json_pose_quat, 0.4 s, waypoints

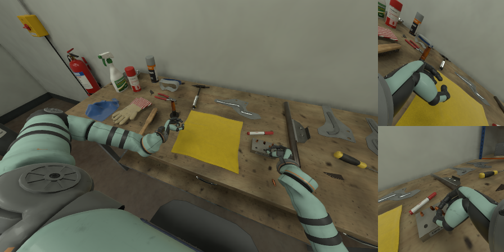R 498 -182 216, 60 57 -56, 68 -74 -2, 0, tips 15 30 90, 16 45 91, 5 37 55. L 466 217 254, 62 -76 -20, -75 -65 11, 6, tips 14 -26 91, 15 -52 92, 6 -37 62. Base. Head 22 46. Camera 92 31 707, 61 26 -75, 37 -93 -2
{"right": {"position": [0.498, -0.182, 0.216], "rotation": [0.180, -0.826, -0.315, -0.432], "gripper": 0.000, "thumb": [0.015, 0.030, 0.090], "index": [0.016, 0.045, 0.091], "middle": [0.005, 0.037, 0.055]}, "left": {"position": [0.466, 0.217, 0.254], "rotation": [0.301, 0.717, -0.292, 0.556], "gripper": 0.006, "thumb": [0.014, -0.026, 0.091], "index": [0.015, -0.052, 0.092], "middle": [0.006, -0.037, 0.062]}, "base": [0.000, 0.000, 0.000], "head": [0.381, 0.802]}

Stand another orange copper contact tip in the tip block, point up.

{"right": {"position": [0.514, -0.173, 0.200], "rotation": [0.223, -0.755, -0.312, -0.532], "thumb": [0.015, 0.033, 0.089], "index": [0.016, 0.042, 0.090]}, "left": {"gripper": 0.005, "thumb": [0.015, -0.026, 0.091]}}
